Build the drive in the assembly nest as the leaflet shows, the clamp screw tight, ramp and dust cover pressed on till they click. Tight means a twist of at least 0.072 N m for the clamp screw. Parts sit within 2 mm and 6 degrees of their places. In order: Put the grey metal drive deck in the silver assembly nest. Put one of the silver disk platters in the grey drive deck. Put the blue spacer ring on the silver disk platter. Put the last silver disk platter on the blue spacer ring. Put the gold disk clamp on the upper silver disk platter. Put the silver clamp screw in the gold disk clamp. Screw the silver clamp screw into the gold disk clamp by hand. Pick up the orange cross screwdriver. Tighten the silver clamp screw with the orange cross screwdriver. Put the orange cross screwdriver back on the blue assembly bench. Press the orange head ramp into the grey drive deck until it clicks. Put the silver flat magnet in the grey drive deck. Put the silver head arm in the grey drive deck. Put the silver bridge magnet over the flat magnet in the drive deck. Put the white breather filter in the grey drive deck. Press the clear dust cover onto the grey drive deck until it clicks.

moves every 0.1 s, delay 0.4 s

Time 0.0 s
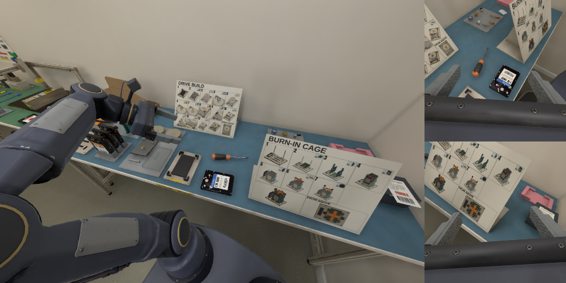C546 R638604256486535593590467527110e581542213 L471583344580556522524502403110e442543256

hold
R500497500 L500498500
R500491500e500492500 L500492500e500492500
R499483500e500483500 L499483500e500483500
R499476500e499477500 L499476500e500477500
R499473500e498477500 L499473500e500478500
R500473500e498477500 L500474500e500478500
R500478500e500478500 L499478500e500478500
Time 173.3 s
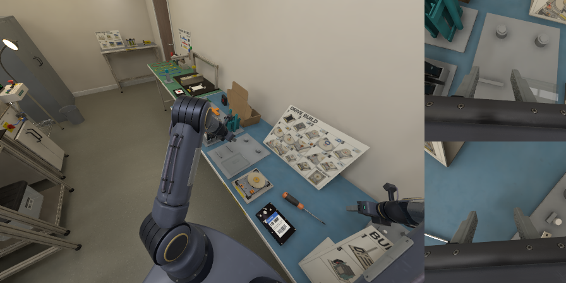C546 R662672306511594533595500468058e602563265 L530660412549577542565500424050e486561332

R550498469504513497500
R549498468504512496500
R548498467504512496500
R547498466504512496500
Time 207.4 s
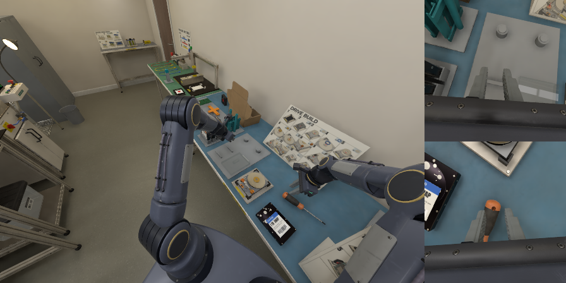C546 R599672330475597509532500595030e589560274 L530660412549577541565500424024e478561334

R546500472499481500500
R545500471499481500500
R546499470500481500500
R545499468500481500500
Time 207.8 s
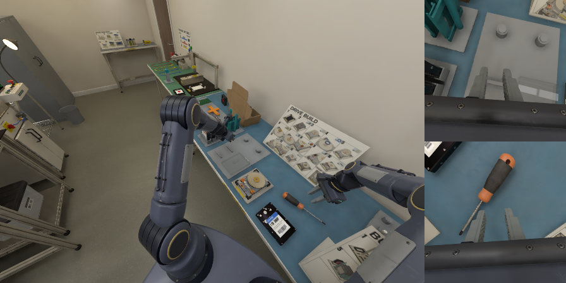C546 R619671320474597502504499600030e599564269 L530660412549577541565500424024e478561334

R543500468500481500500
R544500467500480499500
R544499466500481499500
R543499464500481499500
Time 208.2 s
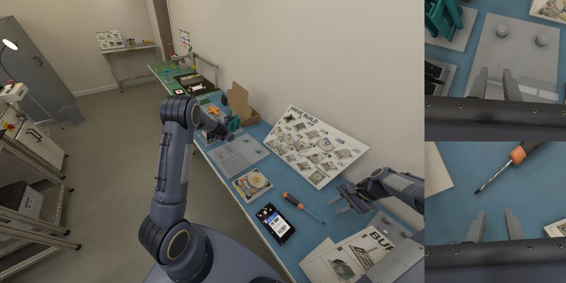C546 R635671310474597495480500598030e608569265 L530660412549577541565500424024e478561334

R541499464500481500500
R541499463500481500500
R537500466500483500500
R527506475500487499500
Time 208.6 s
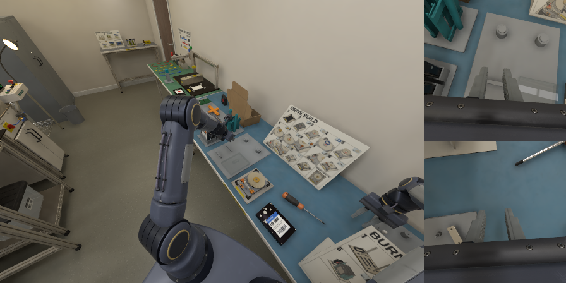C546 R656671295477597488452500588030e615574261 L530660412549577541565500424024e478561334

R516510485500492499500
R506507493
R502502497
hold
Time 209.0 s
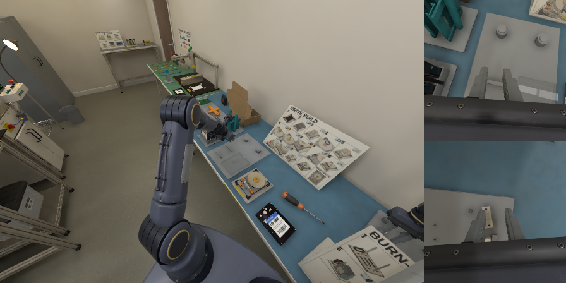C546 R672672281480597483431499573030e621580256 L530660412549577542565500424024e478561335

hold
hold
R498499500500499500500
R497503499
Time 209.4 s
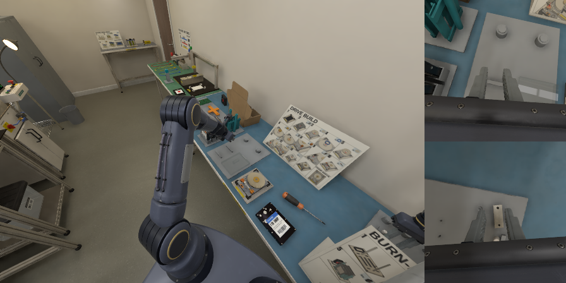C546 R675674278482597482428500570030e623583255 L530660412549577542565500424024e478561335

R493511498500500500500
R492517497
R493519498
R496517499
R498514499
R499509499
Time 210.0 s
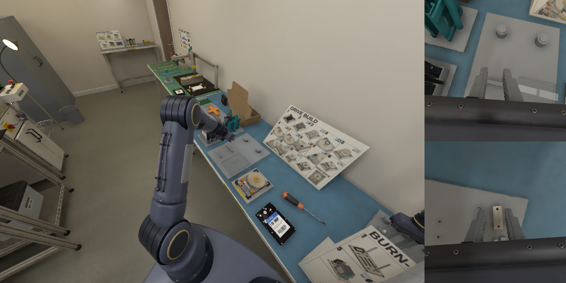C546 R674676278482597482428500569030e624583255 L530660412549577542565500424024e478561335

hold
hold
R499499499500500500478
hold
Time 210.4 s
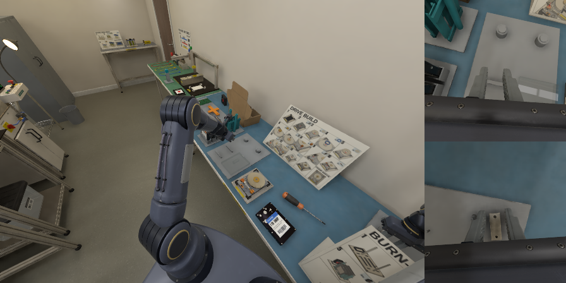C546 R672684278482597481428500569030e624586256 L530660412549577542565500424024e478561334

hold
hold
hold
hold
R499497500
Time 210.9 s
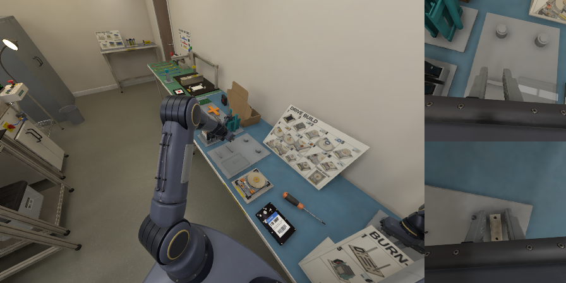C546 R673685278482597481428500569030e625586256 L530660412549577542565500424024e478561334

R499490500
R499481500
R499473499
R499469499
R499473500
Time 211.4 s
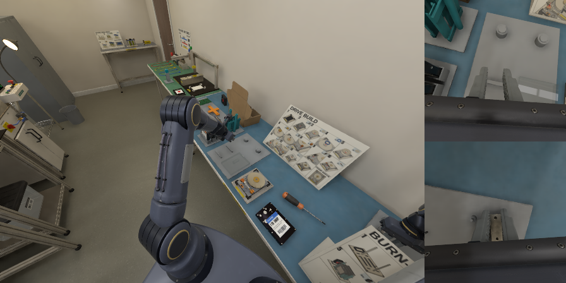C546 R673685278482597481428500569017e625586256 L530660412549577542565500424024e478561335

R499480500
R499488499
hold
hold
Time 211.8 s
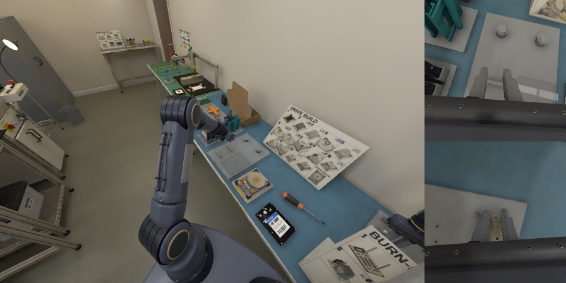C546 R673675278482597482428500569017e623581255 L530660412549577542565500424024e478561335

hold
hold
hold
R498499500
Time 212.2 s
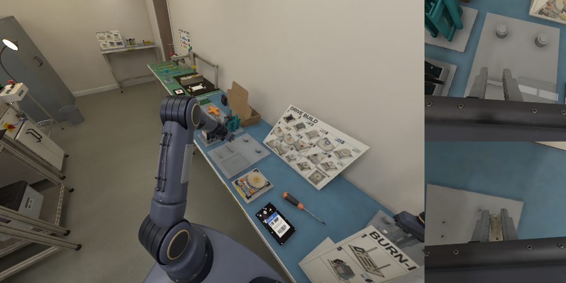C546 R673670278482597482428500569017e621579254 L530660412549577542565500424024e478561335

hold
R498499500
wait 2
R489499509500501499500
R478499519
R467498528500502500500
R461498532500503500500
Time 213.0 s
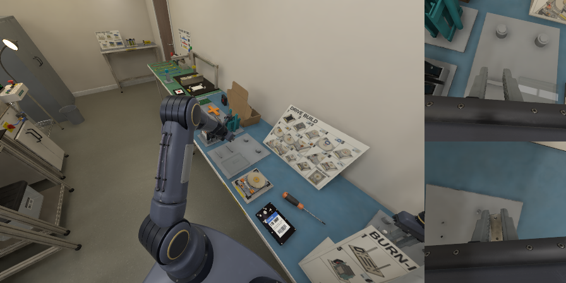C546 R672670278482597481428500569017e621579254 L530660412549577542565500424024e478561335

R457499536500503500500
R455499536500503500500
R455499534
R455499532500503501500
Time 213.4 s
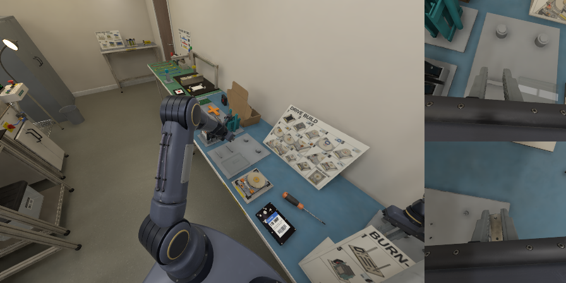C546 R665670284482597482429500570017e618575257 L530660412549577542565500424024e478561334

R454499532500503501500
R454499531500503500500
R453499529501503500500
R452499528501503500500
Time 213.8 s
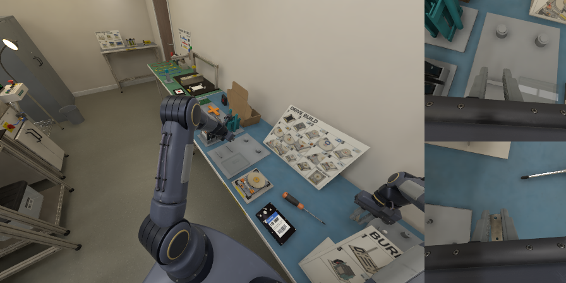C546 R650670297482597482432501573017e611571263 L530660412549577542565500424024e478561334

R452499527500502500500
R452499527500502500500
R451500525500503500500
R451500524501503500500
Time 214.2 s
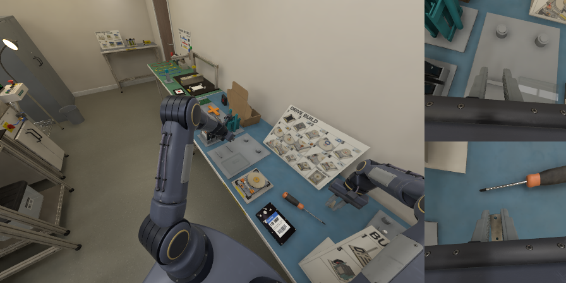C546 R629670312480597483435500576017e604568269 L530660412549577541565500424024e478561334

R449499523501503500500
R449499521500503501500
R448499520500503501500
R449499519500502500500
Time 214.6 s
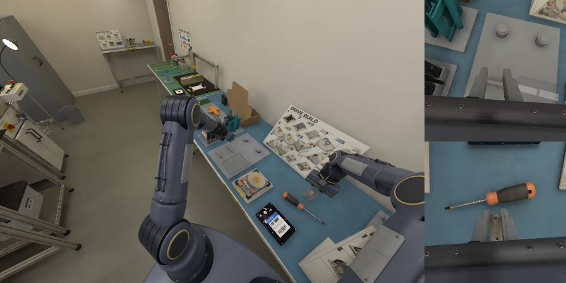C546 R609670323480597483438501578017e597566275 L530660412549577541565500424024e478561334

R448499518500502500500
R446499517501503500500
R446499516501503500500
R447499514500503500500
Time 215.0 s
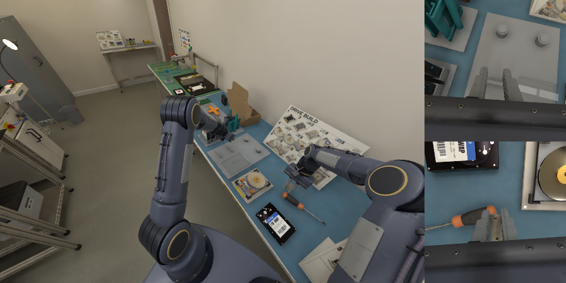C546 R588670333479597485441500581017e588566281 L530660412549577541565500424024e478561334

R447500513500503501500
R447500512
R447500511501502500500
R452502509501503500500
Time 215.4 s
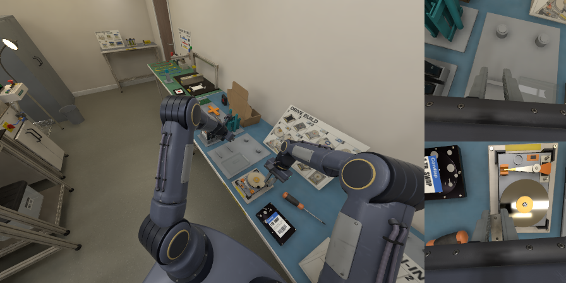C546 R567670340479597486444500583017e577566286 L530660412549577541565500424024e478561334

R466509506
R482515503
R494512500
R499504499500500500500
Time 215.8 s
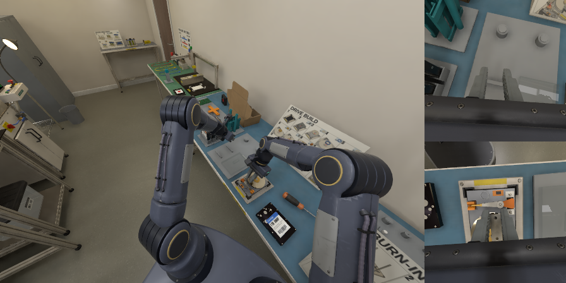C546 R545670346478597486447500585017e566568291 L530660412549577541565500424024e478561334

hold
hold
hold
hold
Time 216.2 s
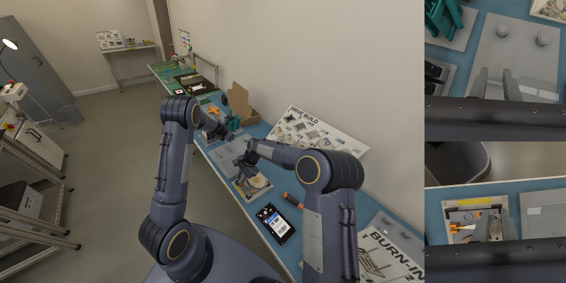C546 R535675348478597487449500586017e561571294 L530660412549577541565499424024e478561334

R502499498
hold
R502499498
hold
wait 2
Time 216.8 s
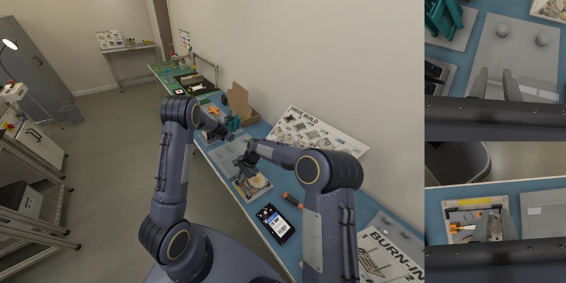C546 R536675348478597487449500586017e561571294 L530660412549577541565499424024e478561334

R501500497500499500500
R502500496500498500500
R502501496
R501501498
R501503499
R501504499
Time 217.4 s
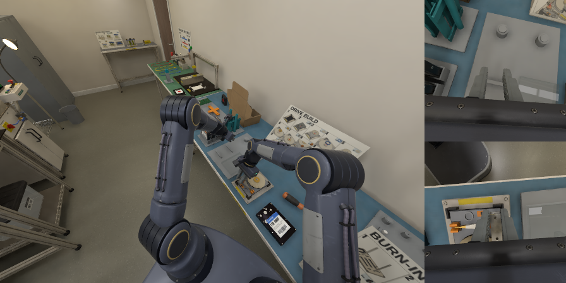C546 R536675347478597486448500585017e561571294 L530660412549577541565499424024e478561334

hold
hold
hold
hold
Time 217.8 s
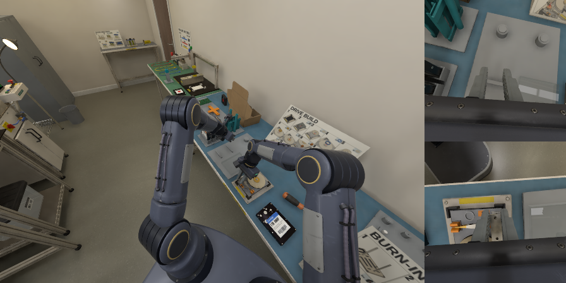C546 R537676347478597486447500585017e561571294 L530660412549577541565499424024e478561334

hold
R500502498
R500506498
R500508498
R500507498
hold
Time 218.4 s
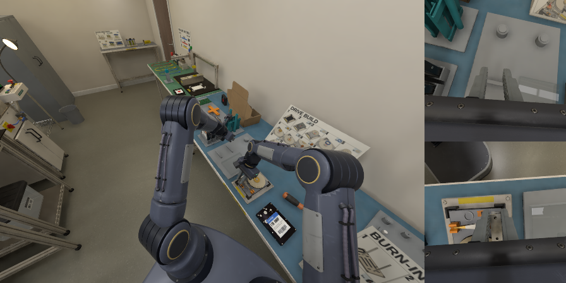C546 R537677347478597486447500585017e561571294 L530660412549577541565499424024e478561334

R500501498
hold
hold
R500501498500500500514
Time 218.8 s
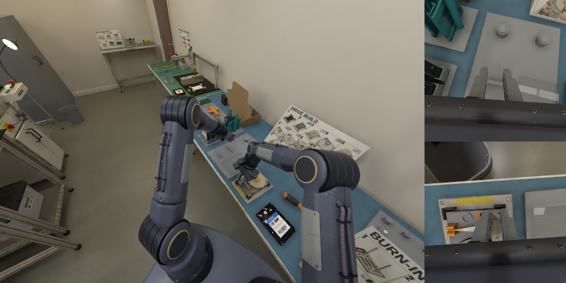C546 R537680347478597486447500585017e561573295 L530660412549577541565500424024e478561334

R500501498500500500507
hold
hold
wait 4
R500493499
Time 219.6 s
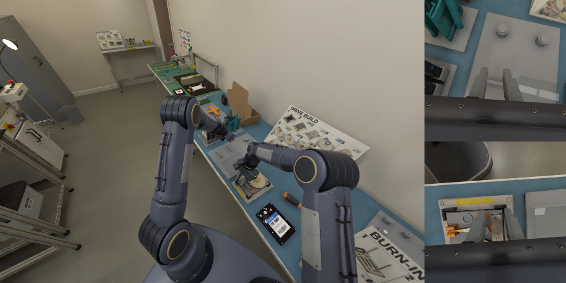C546 R536680347478597486447500585024e561573295 L530660412549577541565499424024e478561334

R501487499500500500505
R506480496500498500500
R515478493499495500500
R530483487498489500500
R544493482496485501505
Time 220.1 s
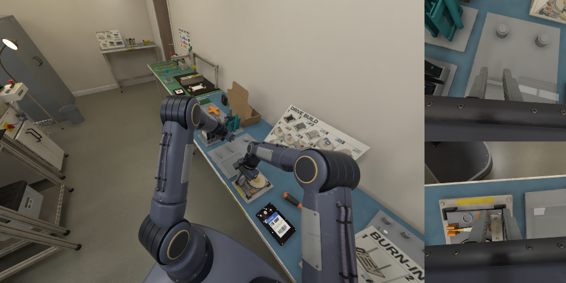C546 R536679347478597486447500585024e561573295 L530660412549577541565499424024e478561334

R553498478496482501497
R554500478496481500500
R554499478496481500500
R552499478495482500507
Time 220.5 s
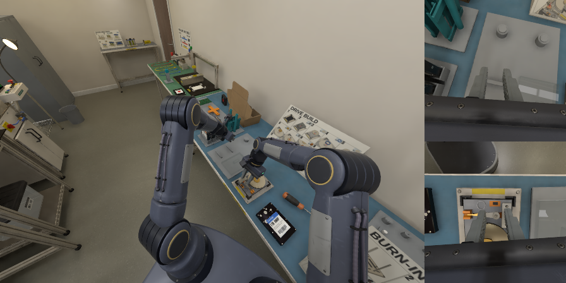C546 R545672344480596482439502579029e565568292 L530660412549577541565499424024e479561334

R554499478495481500500
R554499478496481500500
R554499478496481500500
R554499478496481500500
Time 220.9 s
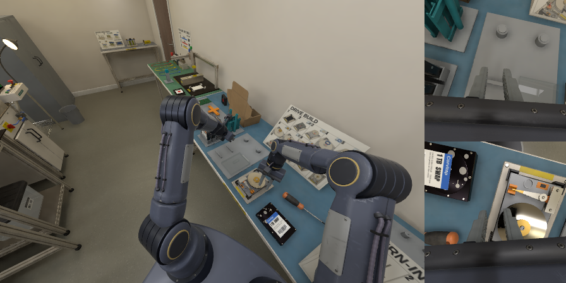C546 R564672336484595473422505563026e576568289 L530660412549577541565499424024e478561334

R555499478495481500500
R555499479495481500500
R553499480496481500500
R552499479496482500500
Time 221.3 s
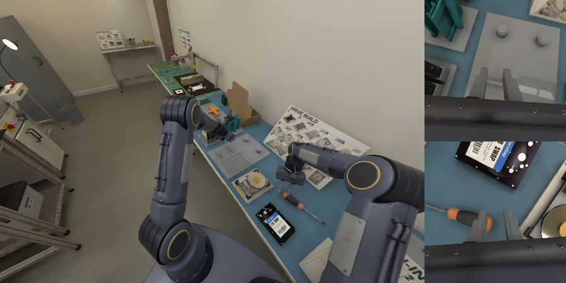C546 R588671326493593463407507536026e584569286 L530660412549577541565500424024e478561334

R555499478496481500500
R554499479496481500500
R554499480496481500500
R554499480496481500500
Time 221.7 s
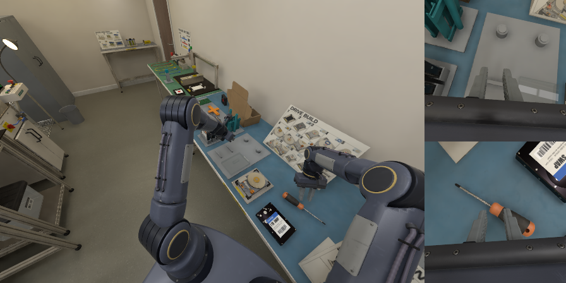C546 R611671318503590457401508510026e592571283 L530660412549577541565500424024e478561334

R554499480496481500500
R554499481496481500500
R554499480496481500500
R555499480496481500500
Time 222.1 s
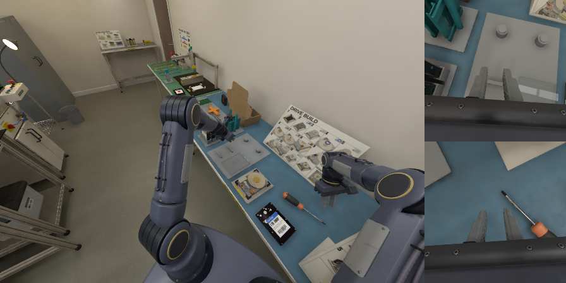C546 R633671310514588454402507483026e598572279 L530660412549577541565500424024e478561334

R553498481496481500500
R553499481496481499500
R551499482496482499500
R548500484496483500500
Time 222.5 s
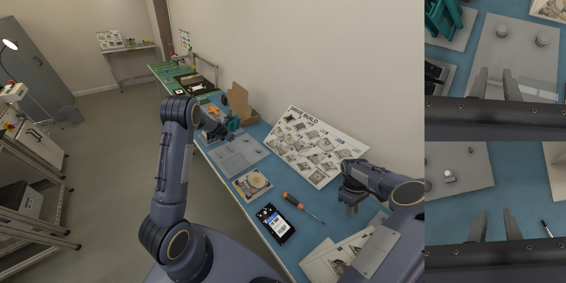C546 R655671302526585455410505457026e605575275 L530660412549577541565500424024e478561334

R536504488498487500500
R521508492499492500500
R508507496
hold
